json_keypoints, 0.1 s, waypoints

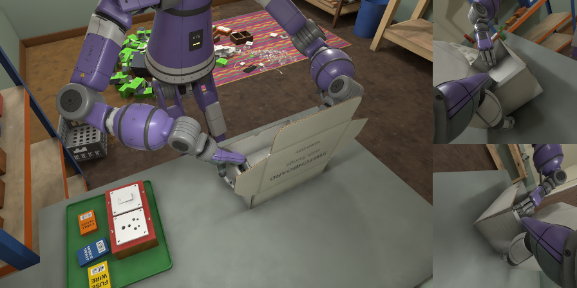R 470 -136 21, 48 -6 -88, 14 99 1, 6, tips 14 40 123, 21 61 123, 4 61 124, -12 62 121. L 492 106 19, 11 -2 -99, 5 100 -1, 42, tips 15 -19 124, 21 -78 126, 4 -74 125, -12 -75 121. Base. Camera 820 -409 677, -58 35 -74, 54 84 -3
{"right": {"points": [413.1, -128.6, 126.4, 468.5, -149.0, 21.2, 472.2, -123.5, 21.3], "thumb": [13.9, 40.4, 123.0], "index": [21.0, 60.9, 123.4], "middle": [3.9, 61.3, 123.8], "ring": [-12.5, 61.8, 121.1]}, "left": {"points": [479.7, 108.6, 138.1, 494.0, 137.2, 18.3, 490.8, 75.4, 19.2], "thumb": [15.1, -19.1, 123.9], "index": [21.2, -77.9, 126.1], "middle": [4.3, -74.2, 124.9], "ring": [-12.1, -74.9, 121.1]}, "base": [0.0, 0.0, 0.000]}

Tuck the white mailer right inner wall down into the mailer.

{"right": {"points": [409.0, -128.2, 102.6, 466.5, -145.1, -1.8, 469.1, -125.3, -1.7], "thumb": [16.9, 54.3, 118.0], "index": [20.9, 60.9, 123.1], "middle": [4.0, 59.5, 123.1], "ring": [-12.3, 60.7, 121.3]}, "left": {"points": [480.4, 106.9, 135.9, 494.9, 136.8, 16.7, 491.5, 76.3, 16.5], "thumb": [15.3, -18.8, 123.9], "index": [21.1, -74.7, 125.2], "middle": [4.4, -73.8, 125.0], "ring": [-12.1, -74.3, 121.1]}, "base": [-0.7, 0.1, 0.000]}
